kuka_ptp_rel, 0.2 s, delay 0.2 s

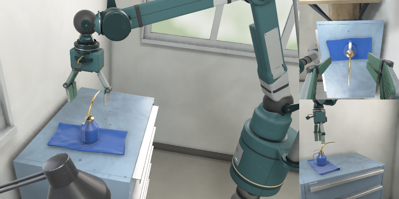R joints -22 30 107 0 90 114, 882 344 211, -1 0 -100, 100 -4 -1, 130. Torso joints 180. Camera 550 1191 718, 9 -87 -48, -98 -15 9

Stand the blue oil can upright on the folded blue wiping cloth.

PTP_REL {A1 -0.61, A2 -2.66, A3 -1.22, A4 0.00, A5 0.03, A6 0.61}
